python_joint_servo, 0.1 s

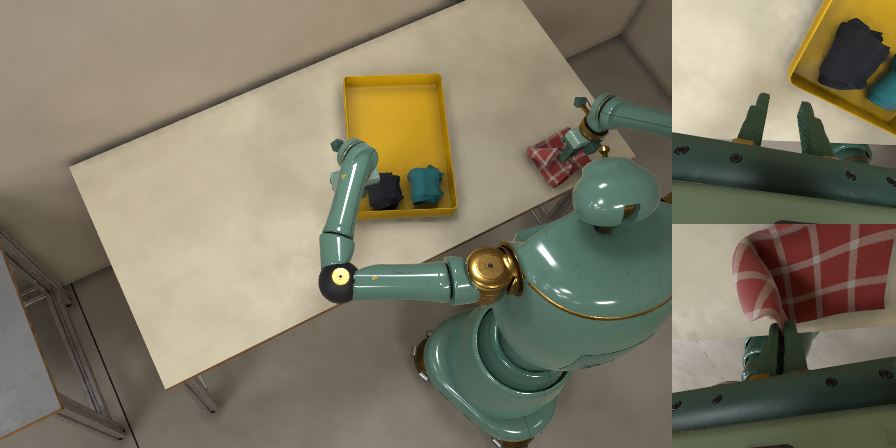R joints 67 53 -63 126 116 -108 92, 393 -175 899, -5 24 -97, 16 -96 -25, 4. L joints 94 81 -81 112 128 -114 69, 421 422 962, 0 0 -100, 0 -100 0, 33. Torso joints 280. Base. Camera -271 744 2679, 34 -14 -93, -30 -95 3
right.servo_j([1.165, 0.925, -1.101, 2.192, 2.032, -1.882, 1.609])
right.gripper.move(0.004)
left.servo_j([1.640, 1.411, -1.419, 1.952, 2.234, -1.988, 1.196])
left.gripper.move(0.033)
torso.move(0.280)
base.move(0.000, 0.000, 0.000)

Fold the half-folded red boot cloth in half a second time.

right.servo_j([0.947, 1.061, -0.953, 2.095, 2.022, -1.655, 1.218])
right.gripper.move(0.006)
left.servo_j([1.640, 1.410, -1.420, 1.951, 2.234, -1.989, 1.197])
base.move(0.000, 0.000, -0.001)
